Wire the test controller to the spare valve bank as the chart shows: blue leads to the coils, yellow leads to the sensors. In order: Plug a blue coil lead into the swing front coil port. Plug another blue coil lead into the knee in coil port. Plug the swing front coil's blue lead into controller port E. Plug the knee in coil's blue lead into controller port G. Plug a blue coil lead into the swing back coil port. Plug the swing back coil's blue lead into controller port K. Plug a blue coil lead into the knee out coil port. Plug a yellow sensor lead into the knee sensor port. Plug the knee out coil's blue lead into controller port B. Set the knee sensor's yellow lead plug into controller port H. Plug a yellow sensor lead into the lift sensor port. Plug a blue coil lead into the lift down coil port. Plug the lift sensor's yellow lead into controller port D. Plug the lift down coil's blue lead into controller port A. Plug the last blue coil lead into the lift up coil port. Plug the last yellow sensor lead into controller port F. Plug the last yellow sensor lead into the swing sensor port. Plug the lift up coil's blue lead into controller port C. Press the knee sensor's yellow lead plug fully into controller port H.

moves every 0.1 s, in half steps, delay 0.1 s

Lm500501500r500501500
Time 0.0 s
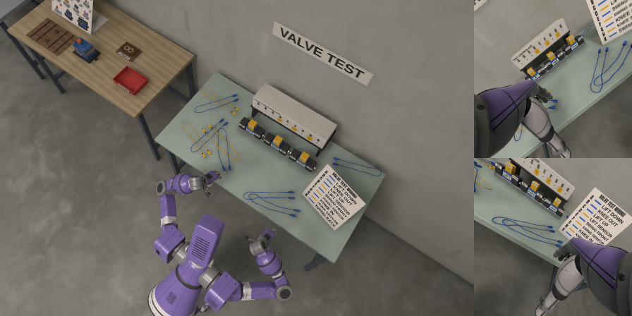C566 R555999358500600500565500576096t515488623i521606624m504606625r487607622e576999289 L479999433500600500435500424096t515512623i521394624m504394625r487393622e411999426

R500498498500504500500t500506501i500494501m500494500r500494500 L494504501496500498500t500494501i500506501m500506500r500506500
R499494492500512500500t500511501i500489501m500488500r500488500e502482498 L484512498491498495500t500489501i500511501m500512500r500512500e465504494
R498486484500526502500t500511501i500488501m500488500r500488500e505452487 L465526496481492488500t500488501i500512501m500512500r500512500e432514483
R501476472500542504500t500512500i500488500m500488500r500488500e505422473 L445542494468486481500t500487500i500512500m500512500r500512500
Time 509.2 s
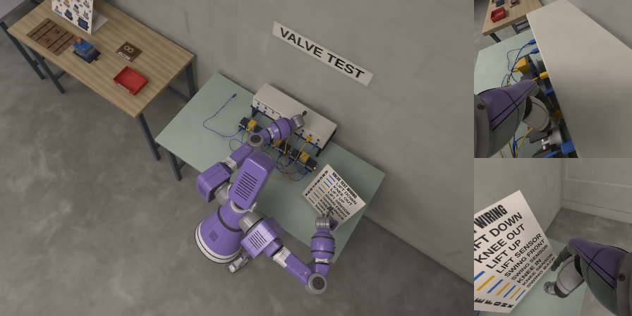C566 R638991383488578561582543462014t515526624i515568625m506543574r490540566e605945290 L603999525544590496579459454000t515460624i516437625m507457570r490460562e539948472

L507500505m500500497r500500497e542486455
Le540486456
L504500502502500500500t506474487m500500497r500499497e529490467
Le514496484
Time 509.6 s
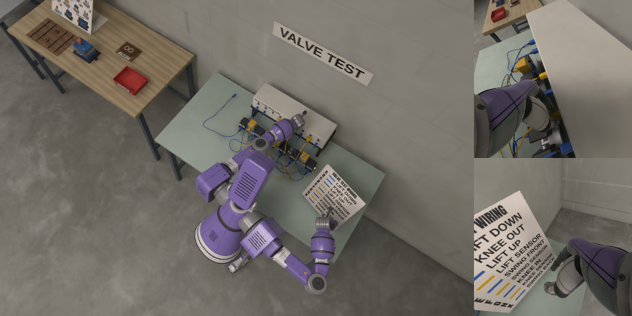C566 R638991383488578561582543462014t515526624i515568625m506543574r490540566e605945290 L603999525544590496579459454000t514460623i515437625m507456567r490460559e545946465

Lm500500497
L504498504m500499498r500499499
hold
hold
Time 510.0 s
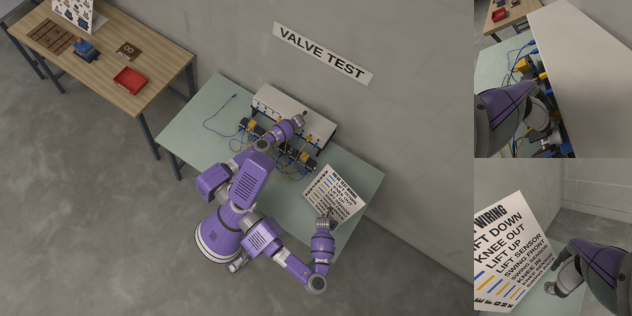C566 R638991383488578561582543462014t515526624i515568625m506543574r490540566e605945290 L603999525544590497579460454000t514459623i515437625m507456563r490459557e547946463

Lr500498499e505498493
L504500504
hold
hold
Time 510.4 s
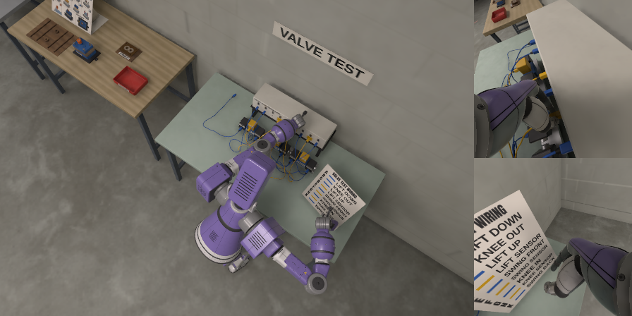C566 R638991383488578561582543462014t515526624i515568625m506543574r490540566e605945290 L603999525544590497579460454000t514459623i515437625m507456563r490456556e548946463

hold
hold
L504500502
L502502500t505480492i504522492
Lt502493498i501508498
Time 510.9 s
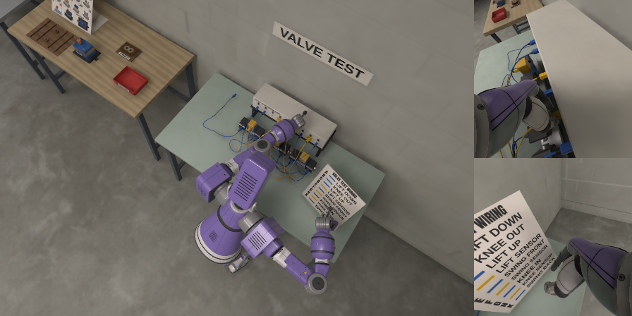C566 R638991383488578561582543462014t515526624i515568625m506543574r490540566e605945290 L603999525544590497579460454000t514459623i515437625m507456563r490456556e548945462

Lt499500500i499500500
Lt499501500i499499500
Lt500502500i500499500
L502500500t500502500i500498500
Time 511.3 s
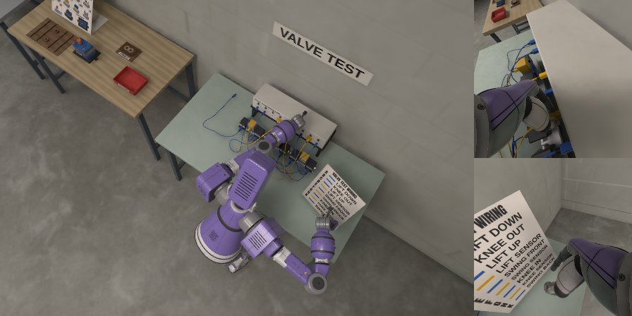C566 R638991383488578561582543462014t515526624i515568625m506543574r490540566e605945290 L603999525544590497579460454001t514461624i515435626m507456563r490456556e549945461

Lt500508500i500495500m500500502r500501502
Lt501510500i500494499m500501506r500501505
Lt501509500i500496499m499502507r500501505
Li500501500m499501507r500501505
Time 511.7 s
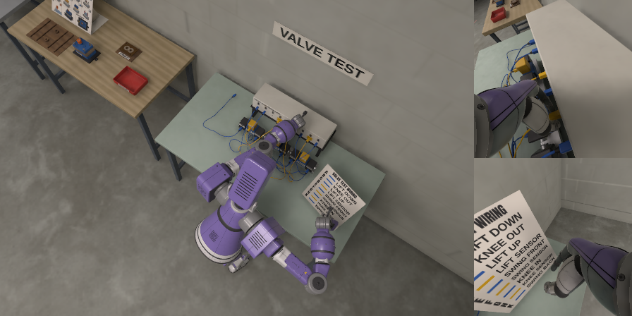C566 R638991383488578561582543462014t515526624i515568625m506543574r490540566e605945290 L603999525544590497579460454010t514468624i515430625m507456565r490457558e549945461

Li500503500m499500505r500501505
Li500504500m500500502r500501504
Lt501501501m500499502r500501503
Lr500501502
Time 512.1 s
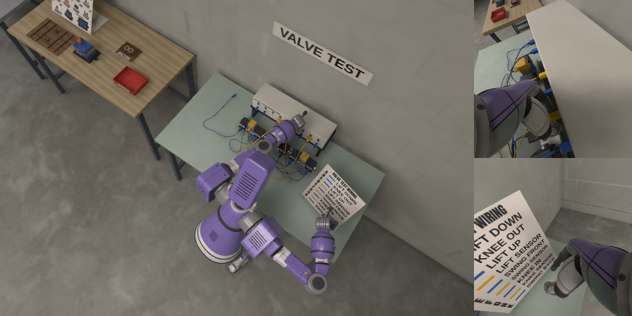C566 R638991383488578561582543462014t515526624i515568625m506543574r490540566e605945290 L603999525544590497579459454013t514473624i515431625m506457573r490459564e549945461

hold
hold
Lm500500501
hold
L500500498 B501500500
B501501500
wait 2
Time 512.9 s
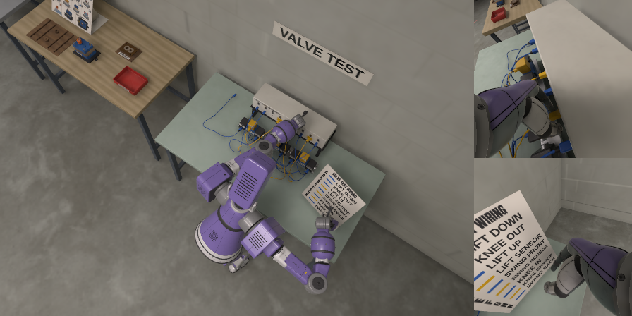C566 R638991383488578561582543462014t515526624i515568625m506543574r490540566e605945290 L603999525544590497579460454014t515474625i515432625m506457574r490460566e549945461

L498500498500500500500
hold
hold
hold
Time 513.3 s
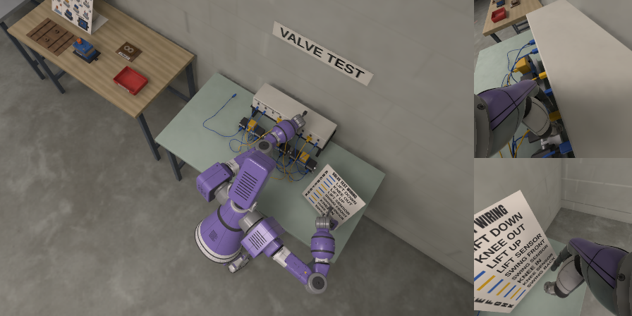C566 R638991383488578561582543462014t515526624i515568625m506543574r490540566e605945290 L603999525544590497579460454014t515474625i515432625m506457574r490460566e549945461

L500500500498500500500
L498500500496502502500e457514553
L498500500498502502500e457516553
L498502500502500502500e473510529
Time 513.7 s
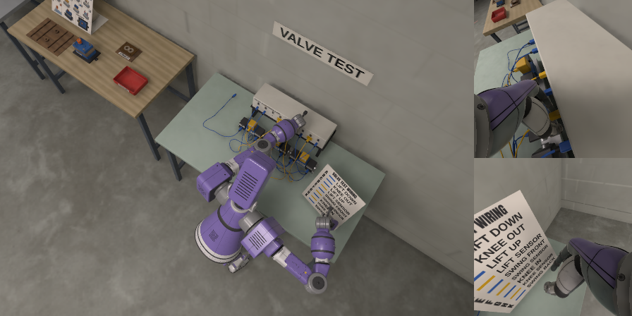C566 R638991383487578561582543462014t515526624i515568625m506543574r490540566e605945290 L603999525543590496579460454014t515474625i515432625m506457574r490460566e546946465

L504498498508498499500e476510525
L502500496514498501500e462516536
L498502498518496500500
L496502498522496498500
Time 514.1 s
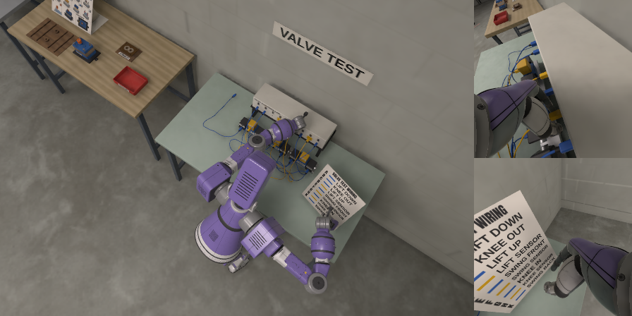C566 R638991383488578561582543462014t515526624i515568625m506543574r490540566e605945290 L603999525543590501580463452014t515473625i515432625m506457574r490460566e539949472

L496502496522496498500
L498502496520496498500
L500502496516498498500
L498502498512498499500
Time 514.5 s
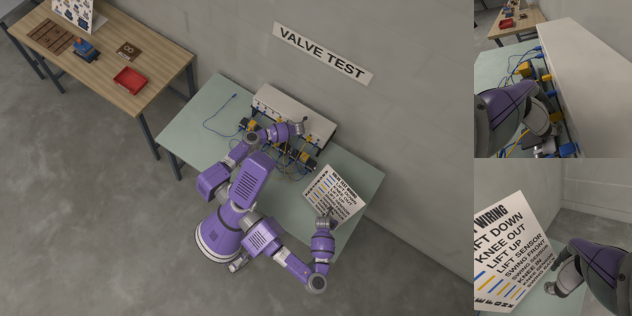C566 R638991383488578561582543462014t515526624i515568625m506543574r490540566e605945290 L603999525543589517581470450014t515473625i515432625m506457574r490460566e533952477

L498502500
hold
hold
Lt500496499i500501500
Lt500494499i500504500
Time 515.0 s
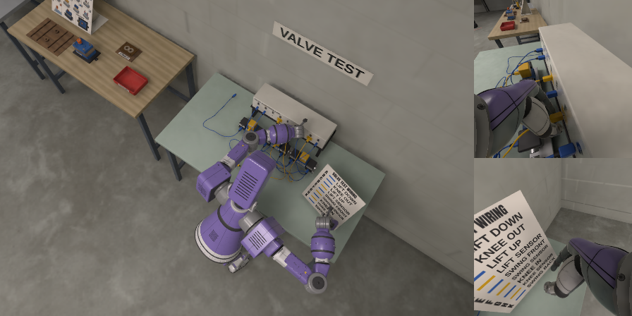C566 R638991383488578561582543462014t515526624i515568625m506543574r490540566e605945290 L602999525544587522581472449014t515473625i515432625m506457574r490460566e531953478

Lt500494500
L502498504i500504500
L505498506t500497500i500504500
L507498505t499496500i500504500
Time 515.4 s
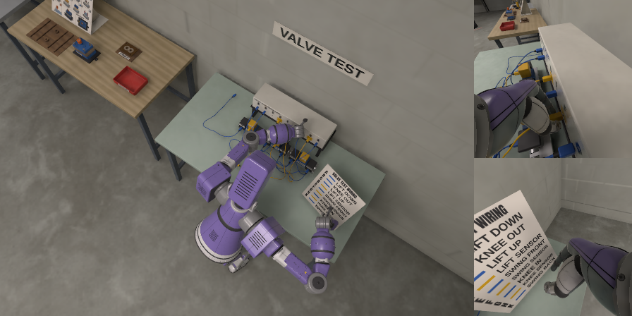C566 R638991383488578561582543462014t515526624i515568625m506543574r490540566e605945290 L603999525544587521581472449006t515467625i515436625m506457574r490460566e532953478

L506500503t499496500i500504500
L506500503t500496500i500499500
L506500503t500495500
L504500504t501491497i502512497m500500499r500500499
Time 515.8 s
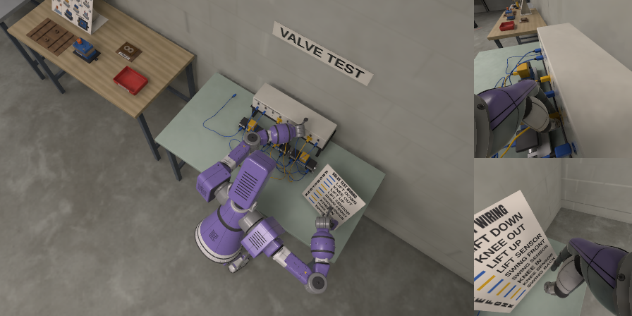C566 R638991383488578561582543462014t515526624i515568625m506543574r490540566e605945290 L604999526544587521581472449002t515464625i515436626m506457574r490460566e534952477

L502500504t502482492i504524491m500500497r500500497
Lt504474487i506533485
Li506531486m500500497r500500497
Lm500500497r500500497
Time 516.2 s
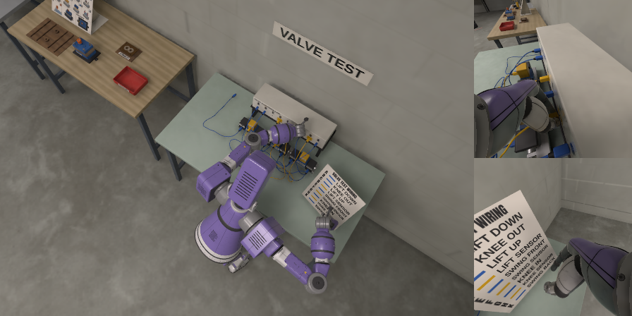C566 R638991383488578561582543462014t515526624i515568625m506543574r490540566e605945290 L604999527543588521581472449000t514461624i515439625m506456572r490460563e535952476

Lm500500497
L502498502i506529486m500500497r500500497
L504498504
L505498506m500500497r500499497
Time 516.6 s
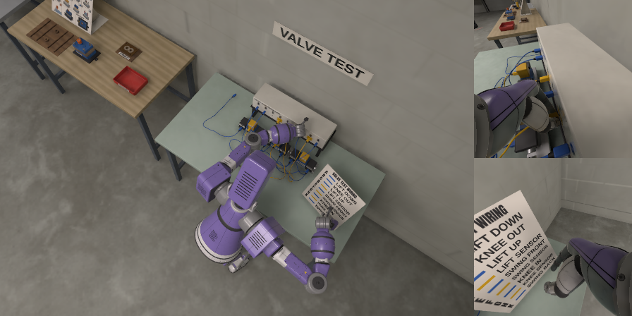C566 R638991383488578561582543462014t515526624i515568625m506543574r490540566e605945290 L604999527543588521581472449000t514461624i515439625m506456568r490460560e535952476

L505498506
L505498508
L507498507i506529487m500500497r500499498
hold
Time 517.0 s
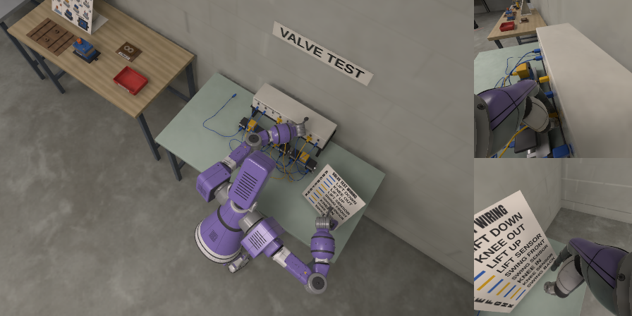C566 R638991383488578561582543462014t515526624i515568625m506543574r490540566e605945290 L604999527543588521582472449000t513461623i515439625m506456566r490459557e535952475

hold
L507500507t507475488m500499499r500499499
hold
L509498507
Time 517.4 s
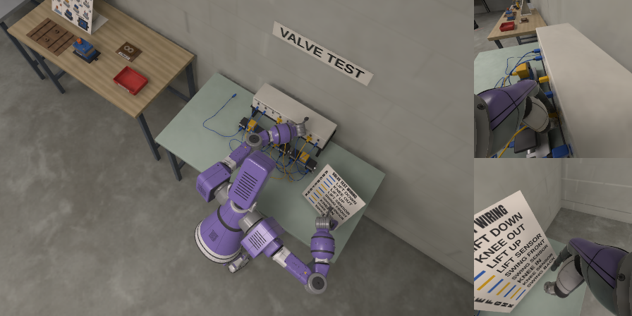C566 R638991383488578561582543462014t515526624i515568625m506543574r490540566e605945290 L604999527543588521582472449000t513461623i515439625m507455563r490457556e536952475

L507498507
L505498508
L505498508
hold
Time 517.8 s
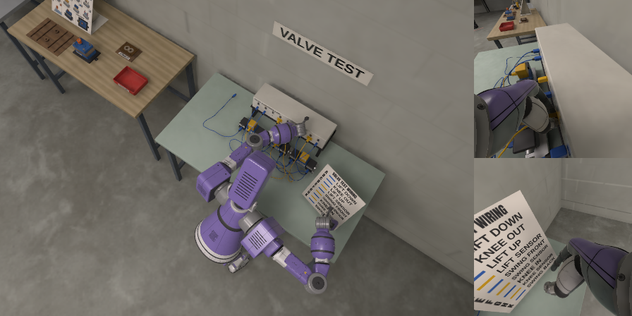C566 R638991383488578561582543462014t515526624i515568625m506543574r490540566e605945290 L605999528543588521582472449000t513461623i515439625m507455563r490457555e537952474

L507500507
Lt508475488
hold
hold
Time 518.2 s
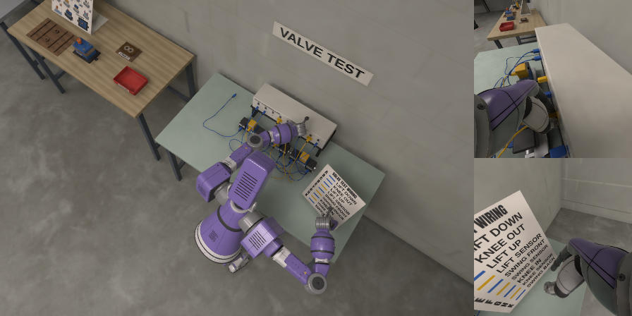C566 R638991383488578561582543462014t515526624i515568625m506543574r490540566e605945290 L605999528543588521582472449000t513461623i515439625m507455563r490457555e538952473

R491504511500496500500 L502498504
R478508522498490498500 L498498500t506481492i504523491
R456514541497482494500 L496498500t501493498i501508498
R436520557495472492500 L496496500t499500500i500499500
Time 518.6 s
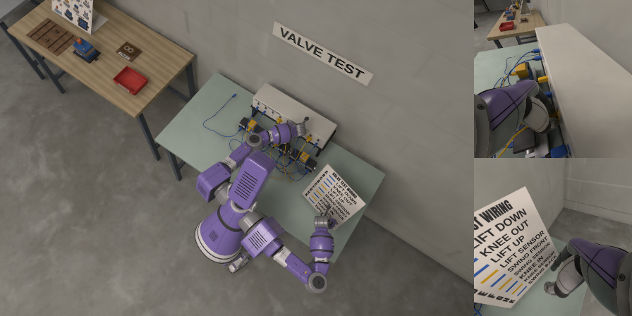C566 R635992386486579560584542466014t515526624i515568625m506543574r490540566e606947291 L605999528543588521581472449000t514462623i515439625m507455563r490457555e536952474

R425526566495466492500 L496494500t499501500i500498500
R419528571497464490500 L494490499i500498500
R418526579497464490500 L485482492500502500500t500501499i500498499
R420524581497464490500e521572586 L472474485500504500500t500507500i500495500m500500502r500501502
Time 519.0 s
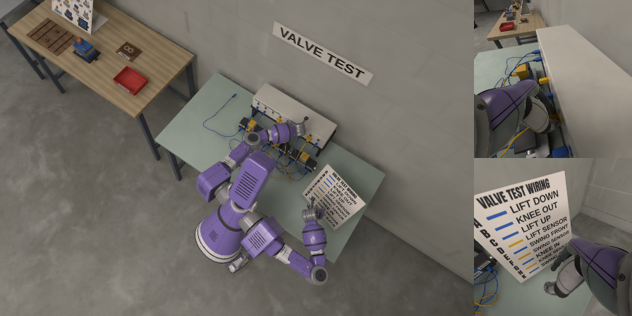C566 R619997400477582553593535486014t515526624i515568625m506543574r490540566e610961302 L604999527544587522581472449003t513464624i515436626m507455563r490457555e534952476

R420522583499464490500e516564593 L450464479500510498500t501509500m500499504r500501505
R424520578499468490500e509556590 L427458479500516496500t501508501i499498500m500500505r500503506e392486564
R422522577499468492500e501552590 L406458486497522494500m500501506r500502507e372484562
R417526575499466490500e496548591 L395462493497524494500t501502501i500501500m500500504r500501505e361484551
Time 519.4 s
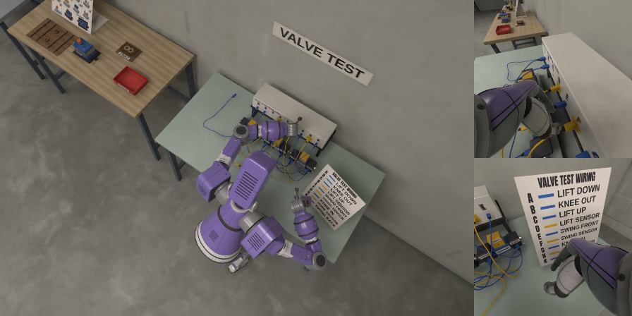C566 R602999416471584545595528509014t515526624i515568625m506543574r490540566e614975320 L592997523547586518576471442014t514472624i515432625m507455567r490459561e518950487

R415530575501464490500e489544588 L387470498497528494500t501501500m500500502r500500504
R414530577503464490500e485540590 L381472496497530494500m500500502
R416526577503464490500e481532588 L379480497495530494500
R416522577503464490500e479526587 L379488499495530494500m500500502
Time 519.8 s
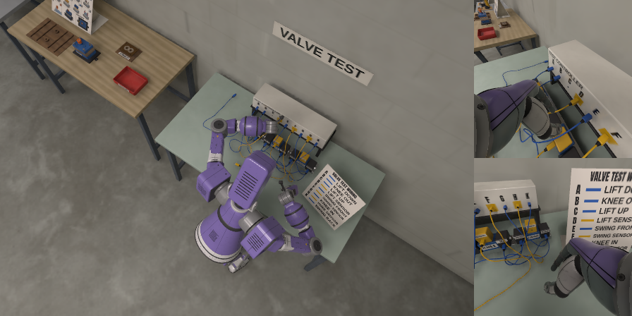C566 R584999432466586537592521534014t515526624i515568625m506543574r490540566e612984340 L569990522554584508562467428015t515474624i515432626m507456571r490460566e488947494

R417522575503464492500e474522581 L381494500493532493500m499500502
R417530571503464492500e471520571 L385500500493532493500
R417534569505464491500e469518568 L386500504495530494500
R417534571507464491500e467514566 L386502508495528494500m500500501
